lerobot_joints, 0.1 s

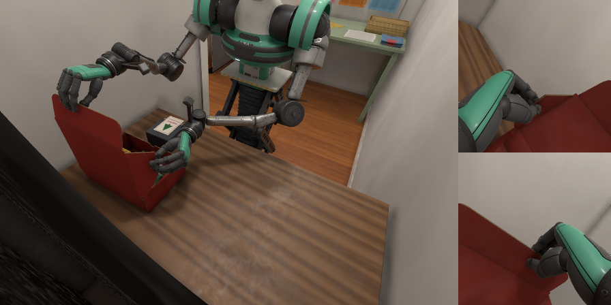R joints 39 20 -18 97 6 -45 22, 688 -183 345, 71 5 -70, 70 6 72, 0, tips 14 36 124, 19 49 124, 4 49 125, -13 50 122, -29 54 110. L joints 35 9 -52 81 -52 -61 168, 643 16 215, 90 -43 -10, -43 -90 -1, 0, tips 13 -40 124, 18 -52 125, 3 -53 124, -13 -53 122, -27 -50 109. Torso joints 331. Base. Camera 912 417 694, -62 -36 -70, -53 85 4
{"right_j1.pos": 38.6, "right_j2.pos": 20.3, "right_j3.pos": -18.2, "right_j4.pos": 96.6, "right_j5.pos": 5.6, "right_j6.pos": -44.7, "right_j7.pos": 21.9, "right_grip.pos": 0, "right_thumb_x.pos": 14.5, "right_thumb_y.pos": 35.9, "right_thumb_z.pos": 123.9, "right_index_x.pos": 18.9, "right_index_y.pos": 49.4, "right_index_z.pos": 123.9, "right_middle_x.pos": 3.9, "right_middle_y.pos": 48.9, "right_middle_z.pos": 124.6, "right_ring_x.pos": -12.8, "right_ring_y.pos": 49.7, "right_ring_z.pos": 122.2, "right_little_x.pos": -29.0, "right_little_y.pos": 54.2, "right_little_z.pos": 110.3, "left_j1.pos": 34.6, "left_j2.pos": 8.8, "left_j3.pos": -52.1, "left_j4.pos": 81.1, "left_j5.pos": -52.3, "left_j6.pos": -60.9, "left_j7.pos": 167.8, "left_grip.pos": 0, "left_thumb_x.pos": 12.8, "left_thumb_y.pos": -39.9, "left_thumb_z.pos": 123.8, "left_index_x.pos": 17.6, "left_index_y.pos": -51.7, "left_index_z.pos": 124.8, "left_middle_x.pos": 3.2, "left_middle_y.pos": -52.5, "left_middle_z.pos": 124.4, "left_ring_x.pos": -13.5, "left_ring_y.pos": -52.8, "left_ring_z.pos": 121.6, "left_little_x.pos": -27.3, "left_little_y.pos": -50.3, "left_little_z.pos": 109.3, "t1.pos": 330.6, "forward.pos": 0.0, "left.pos": 0.0, "turn_left.pos": 0.0}

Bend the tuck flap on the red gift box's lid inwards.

{"right_j1.pos": 32.0, "right_j2.pos": 18.7, "right_j3.pos": -16.0, "right_j4.pos": 99.1, "right_j5.pos": -1.9, "right_j6.pos": -35.9, "right_j7.pos": 25.0, "right_grip.pos": 0, "right_thumb_x.pos": 19.0, "right_thumb_y.pos": 67.4, "right_thumb_z.pos": 108.5, "right_index_x.pos": 19.7, "right_index_y.pos": 35.5, "right_index_z.pos": 117.8, "right_middle_x.pos": 4.9, "right_middle_y.pos": 40.2, "right_middle_z.pos": 119.7, "right_ring_x.pos": -11.7, "right_ring_y.pos": 43.2, "right_ring_z.pos": 119.8, "right_little_x.pos": -26.5, "right_little_y.pos": 49.5, "right_little_z.pos": 108.9, "left_j1.pos": 34.7, "left_j2.pos": 8.7, "left_j3.pos": -52.0, "left_j4.pos": 80.9, "left_j5.pos": -52.2, "left_j6.pos": -60.9, "left_j7.pos": 167.8, "left_grip.pos": 0, "left_thumb_x.pos": 12.7, "left_thumb_y.pos": -67.9, "left_thumb_z.pos": 109.8, "left_index_x.pos": 19.8, "left_index_y.pos": -34.7, "left_index_z.pos": 116.8, "left_middle_x.pos": 4.3, "left_middle_y.pos": -44.5, "left_middle_z.pos": 119.4, "left_ring_x.pos": -12.2, "left_ring_y.pos": -47.0, "left_ring_z.pos": 119.0, "left_little_x.pos": -27.0, "left_little_y.pos": -51.1, "left_little_z.pos": 109.3, "t1.pos": 330.4, "forward.pos": 0.1, "left.pos": -0.2, "turn_left.pos": 0.0}
